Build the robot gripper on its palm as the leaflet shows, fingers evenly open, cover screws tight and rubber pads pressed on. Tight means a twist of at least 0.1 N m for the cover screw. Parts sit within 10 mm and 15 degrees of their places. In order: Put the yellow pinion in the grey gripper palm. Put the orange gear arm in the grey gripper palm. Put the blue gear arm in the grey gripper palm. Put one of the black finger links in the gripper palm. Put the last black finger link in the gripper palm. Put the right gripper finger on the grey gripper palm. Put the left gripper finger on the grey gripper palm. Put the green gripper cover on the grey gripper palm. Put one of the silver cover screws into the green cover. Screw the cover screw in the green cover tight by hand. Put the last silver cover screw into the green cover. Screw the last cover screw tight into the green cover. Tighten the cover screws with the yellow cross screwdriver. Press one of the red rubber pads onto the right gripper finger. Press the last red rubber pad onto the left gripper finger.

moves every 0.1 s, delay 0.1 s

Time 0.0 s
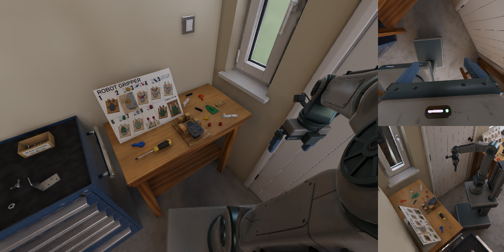C546 R586607328500600500600500506110e540517258

hold
B500500498
B500500493
B500500485
B501500477
B501500469
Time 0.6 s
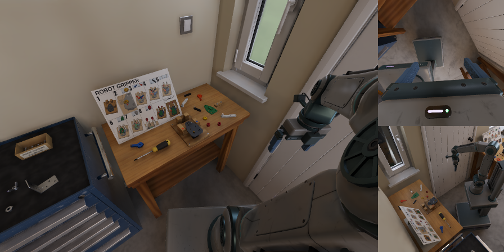C546 R586607328500600500600500506110e540517258

B501500463
B501500457
R501500499 B501500451
B501500445
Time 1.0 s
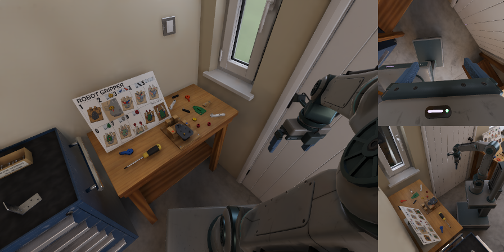C546 R586607328500600500600500506110e540517258

B501500440
B501500435
B501500430
B502500426
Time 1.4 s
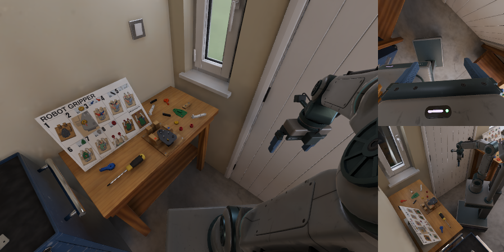C546 R586607327500600500600500506110e540517258

B502500422
B502500420
B502500417
B502500416
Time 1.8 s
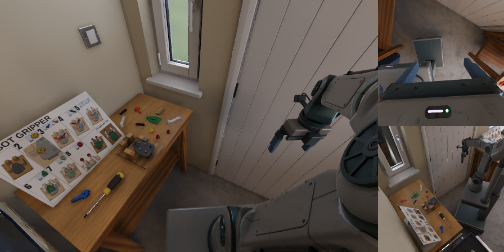C546 R586607327500600500600500506110e540517258

B501500415
B501500415
B502500415
B502500416
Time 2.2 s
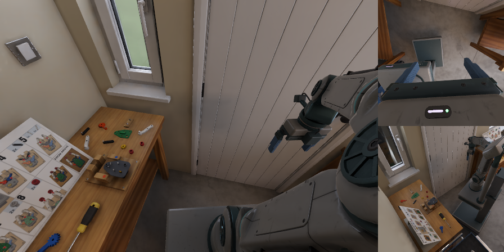C546 R586607328500600500600500506110e540517258

B502500418
B502500421
B502500424
B502500427
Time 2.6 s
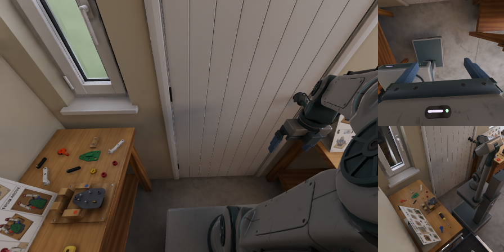C546 R586607328500600500600500506110e540517258

B501500431
B501500436
B501500442
B501500448
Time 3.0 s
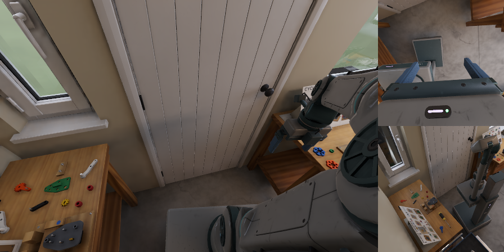C546 R586607328500600500600500506110e540517258

B501500454
B501500460
B501500467
B501500474
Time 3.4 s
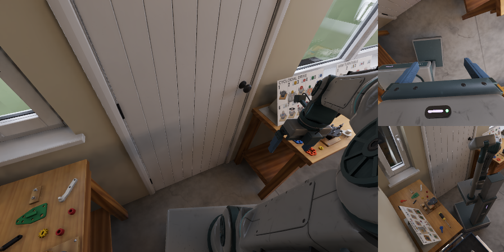C546 R586607328500600500600500506110e540517258

B501500481
R499500501 B500500488
hold
B501500503
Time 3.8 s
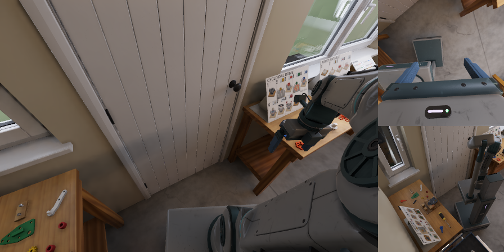C546 R586607328500600500600500506110e540517258

B503500509
B504500515
B505500520
B507500526
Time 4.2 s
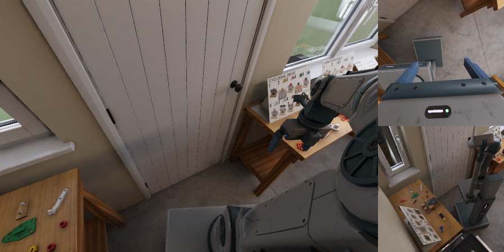C546 R586607328500600500600500506110e540517258

B509500531
B510500536
B511500540
B513501545
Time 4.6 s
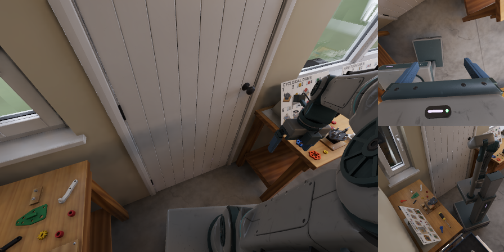C546 R586607328500600500600500506110e540517258

R499500501 B515501550
R499500501 B516501554
B517501558
B518501562
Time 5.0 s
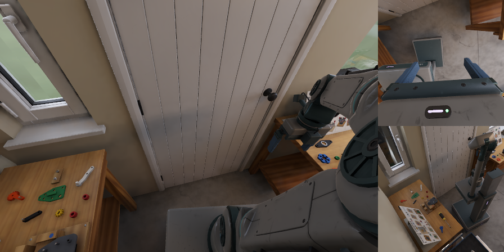C546 R586607328500600500600500506110e540517258

B519501566
B520501569
B521502573
B521502576
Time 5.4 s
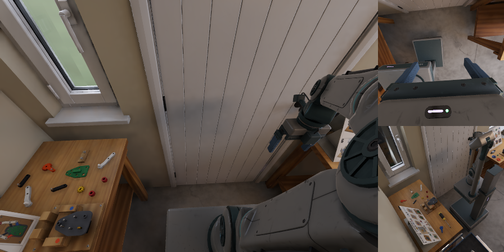C546 R586607328500600500600500506110e540517258

B522502578
B523502579
B524502581
B524502583
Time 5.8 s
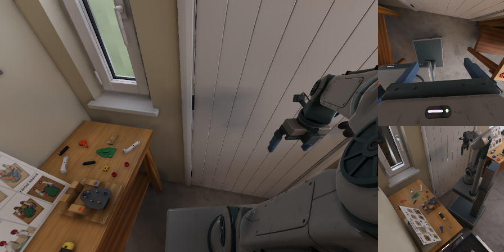C546 R586607328500600500600500506110e540517258

B524502584
B525502585
B525502585
B525502586
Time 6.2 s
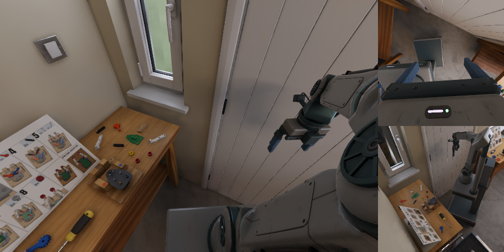C546 R586607328500600500600500506110e540517258

B524503586
B524503585
B524503582
B524502579
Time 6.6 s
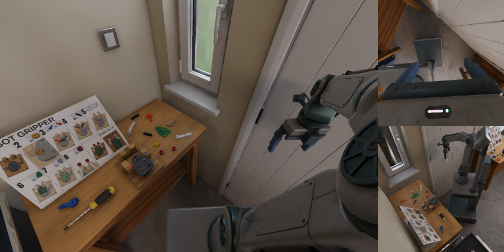C546 R586607328500600500600500506110e540517258

B523502578
B522502577
B522502576
B521502573
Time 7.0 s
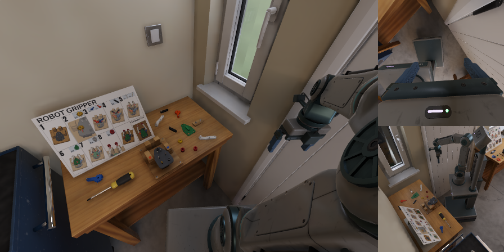C546 R586607328500600500600500506110e540517258

B520502570
B519502567
B518502563
B517502558
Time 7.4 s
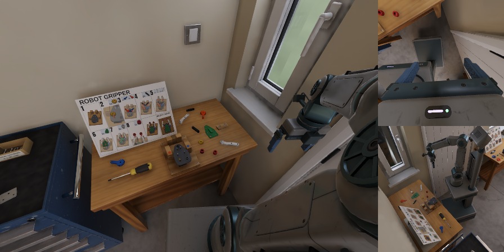C546 R586607328500600500600500506110e540517258

B516502554
B514502550
B513502546
B511502541
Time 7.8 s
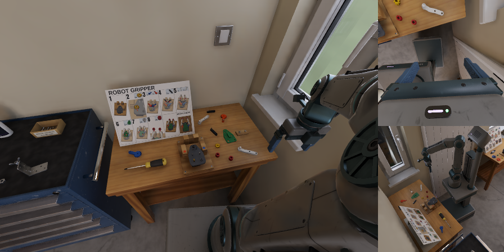C546 R586607328500600500600500506110e540517258

B510502536
B509502531
B507502526
B505501520
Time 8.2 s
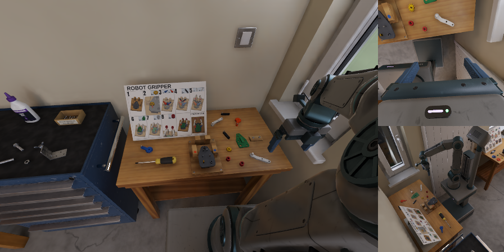C546 R586607328500600500600500506110e540517258

R501500499 B504501516
B503501512
hold
hold
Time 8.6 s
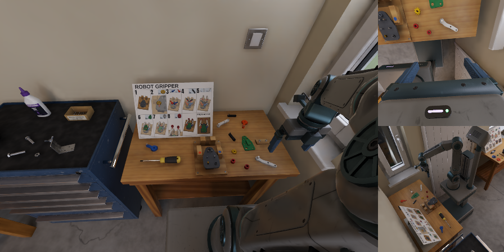C546 R586607328500600500600500506110e540517258

hold
hold
hold
R498501503500498500460 B500500500
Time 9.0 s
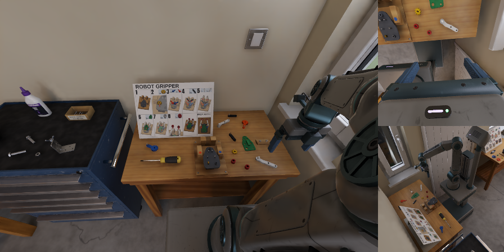C546 R586607328500600500600500506110e540517258

R494504508500494500460
R486514521500486500460
R478526532500478500472
R472538543500471500500
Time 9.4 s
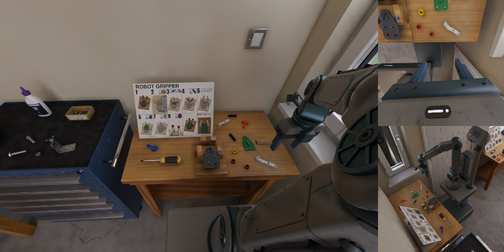C546 R583610332500600500599500517052e540517262

R468544548500466500500
R466547550500465500500
R468547547501467501500
R475547537501474501500
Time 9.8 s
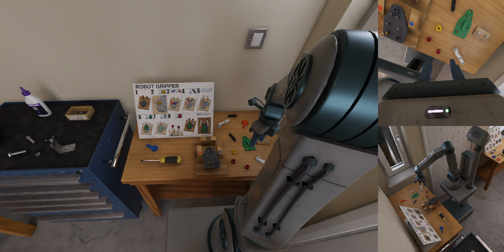C546 R569628352500600499580500560042e540519286

R483547526501482500500
R490545514501490500500
R496541506
R500529501
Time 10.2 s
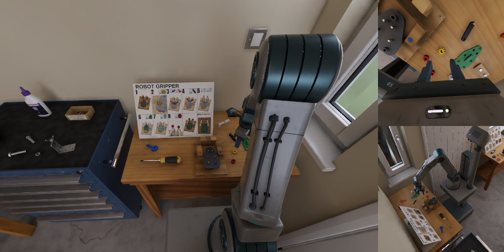C546 R561649364500600499559501581042e538526307

R501516500501500500500
R501506499
hold
hold
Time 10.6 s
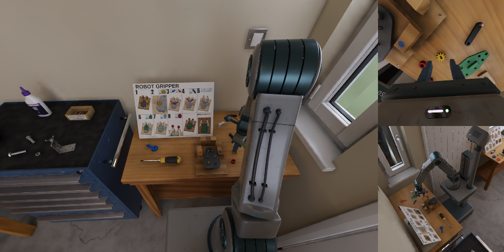C546 R561658364500600500558500581042e539529314

hold
R500502501
R499505501
R499511501500499500500
R499517501
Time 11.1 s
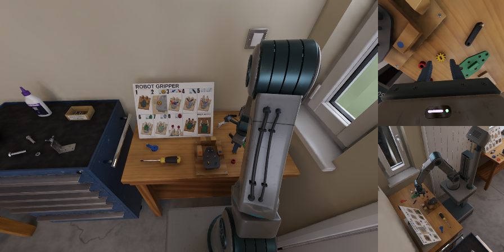C546 R560659364500600500559500581042e540529315

R499519501
R500516501
R500510500
R500505500
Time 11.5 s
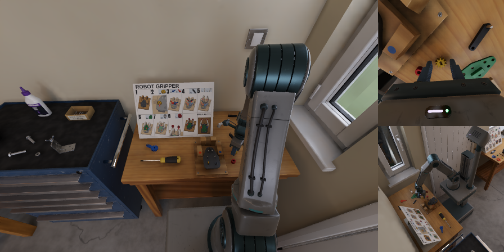C546 R560666365500600500558500582042e541533320

hold
hold
R500499500500500500460
R500500500500500500460
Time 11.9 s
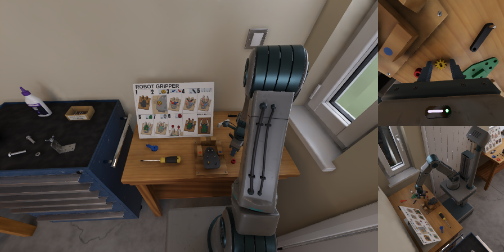C546 R560667365500600500558500582042e541534321

R500500500500500500470
hold
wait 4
R500495500
R499488499
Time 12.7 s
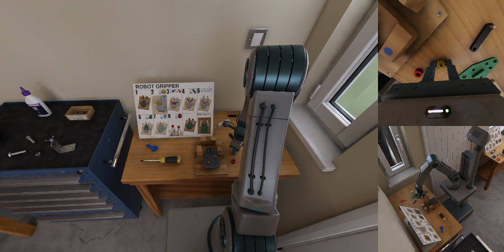C546 R560667365500600500558500582027e541534321

R496474497500504500500
R489463493500510500500
R476462484500522500500
R464469477500533500500
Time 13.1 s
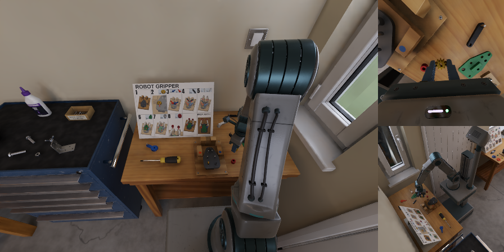C546 R558657363500600500563500577027e538528312

R456482472499541500500
R452494470499545501500
R452500469499546501500
R454501470499545500500
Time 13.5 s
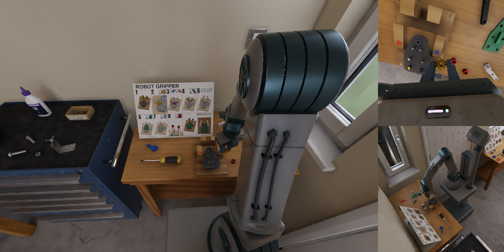C546 R540648352500600500595500530027e530521295

R464502477500536500500
R476504485500524501500
R488505492499513501500
R495503497
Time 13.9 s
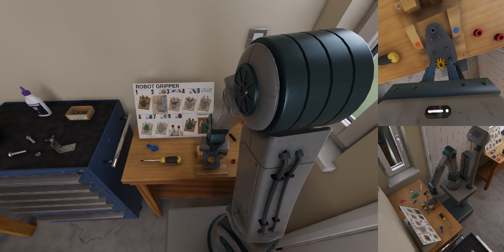C546 R524649342500600501597500478027e527520288

R499502500500501500500
hold
hold
hold
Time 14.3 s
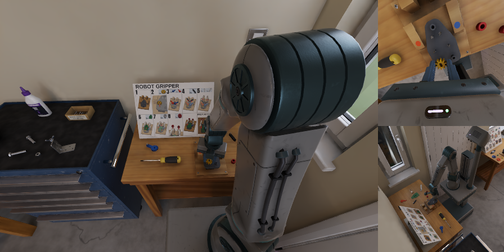C546 R523650341500600500596500473027e526520289

hold
R500500500
R499501500
hold
R499501500500499500500
R499501500
R500502500
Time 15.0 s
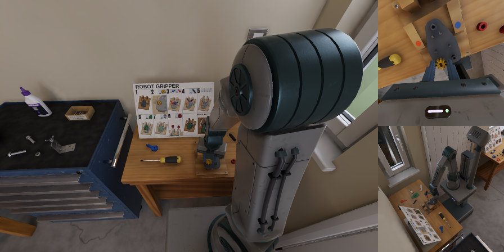C546 R522650341500600500597500474027e526520289

R500502500
R500502500
R500502500
R500502500
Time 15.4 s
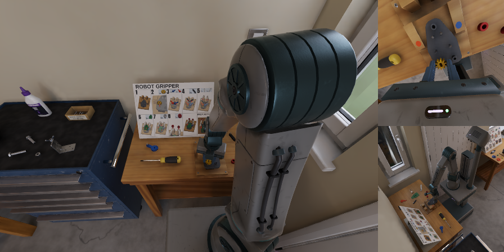C546 R522651341500600500597500474027e526520290

R500503500
R500503500
R500504500
R500505500
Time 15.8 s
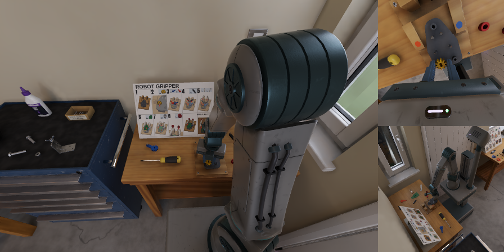C546 R522652341500600500597500474027e525521291

R500504500
R500503500500500500510
R500501500500500500505
hold
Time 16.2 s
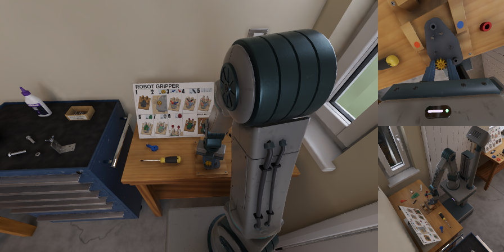C546 R522654341500600500597500474032e524521293

hold
hold
hold
R500496500
R501490501
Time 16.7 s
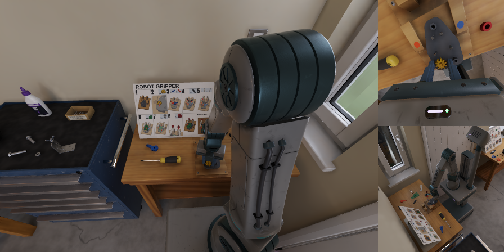C546 R522654341500600500597500474032e524521293

R506481506
R512476513500501500500
R522481525500502500500
R532491536500503500496
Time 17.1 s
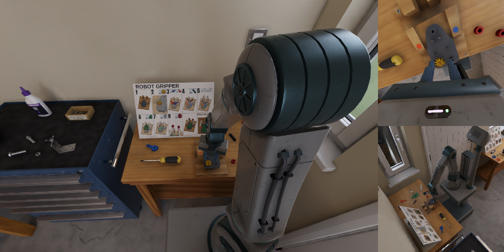C546 R525647344500600500597500474032e528519288

R538497543500503500500e492510533
R540499545500503500500
R541500546500503500500
R542500546500503500500
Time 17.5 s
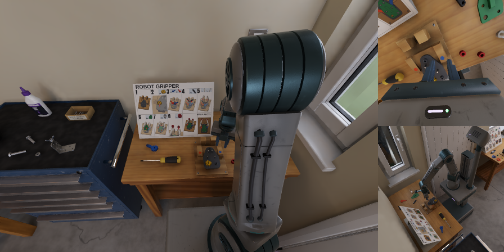C546 R540644361500600500595500470028e526523300

R542500546501503500500
R541500546501503499500
R541500546500503499500
R541500546500503500500
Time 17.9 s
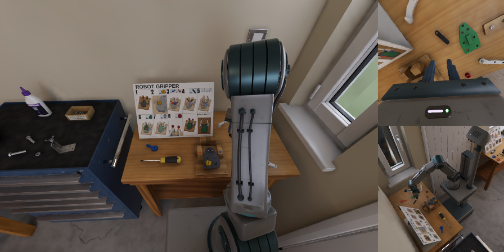C546 R558644382500600500594500465028e529532318

R541500546501503500500
R541502545501503500500
R536510541501502500500
R530519534501502499500
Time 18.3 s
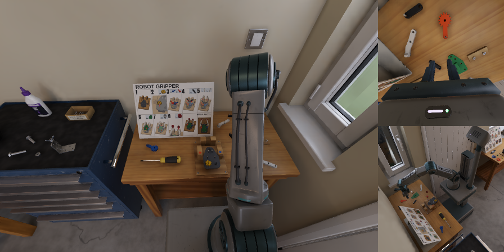C546 R576645401500600499592500461028e537544334

R519526521
R509529510
R503521504
R500510501
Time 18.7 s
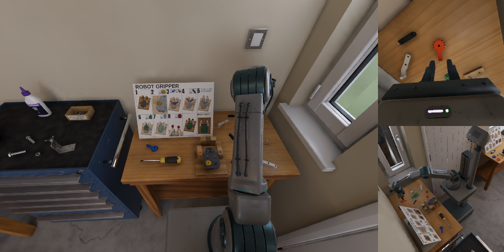C546 R585655411500600500592500460028e544556344

R499503500
hold
hold
hold
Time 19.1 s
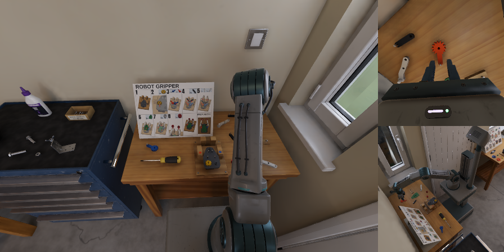C546 R585658412500600500592500460028e544558345

R499501500
R499505500
R498512499
R498517499
R498518500
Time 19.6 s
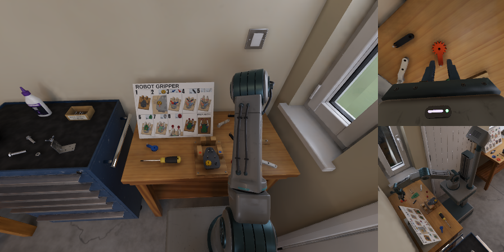C546 R585661412500600500592500460028e544558346

R499516501500499500500
R500511500
hold
R500501500
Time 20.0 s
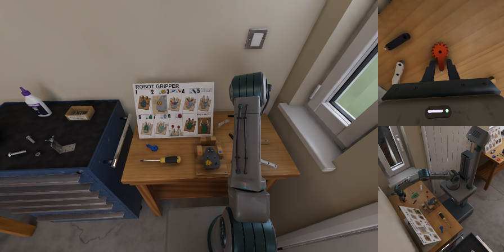C546 R584667412500600500592500461028e545562348

R500500500500500500472
hold
hold
hold
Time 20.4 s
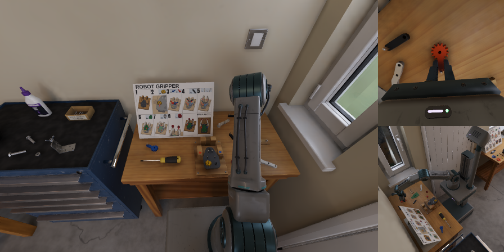C546 R584668412500600500592500461013e545562348

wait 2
R500495500
R500488499500501500500
R496474496500503500500
R490462492500507501500e486478485
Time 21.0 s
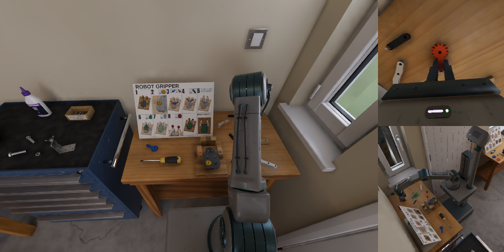C546 R584665412500600500592500460013e545560347

R478460482500516501500
R468466472499526500500
R459479465499532500500
R454492461499536500500
